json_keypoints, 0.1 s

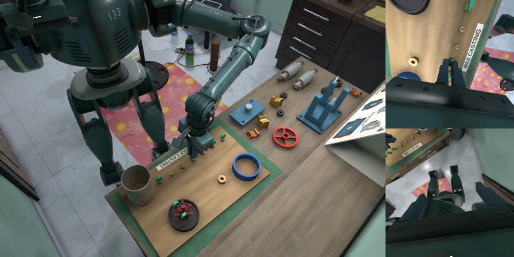R 245 -108 420, 0 0 -100, 0 -100 0, 110. L 446 151 97, 2 -10 -99, -98 -22 0, 8. Base. Camera 842 -41 808, -54 26 -80, 43 90 1
{"right": {"points": [245.1, -108.3, 540.0, 245.1, -43.4, 420.0, 245.1, -173.4, 420.0]}, "left": {"points": [443.3, 163.3, 216.8, 432.0, 148.2, 97.4, 459.4, 154.3, 97.4]}, "base": [0.0, 0.0, 0.000]}

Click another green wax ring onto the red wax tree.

{"right": {"points": [245.6, -108.7, 539.9, 245.5, -43.7, 419.9, 245.5, -173.7, 419.9]}, "left": {"points": [484.6, 131.8, 230.8, 473.8, 116.6, 111.4, 500.3, 122.3, 111.4]}, "base": [-0.2, 0.1, 0.000]}
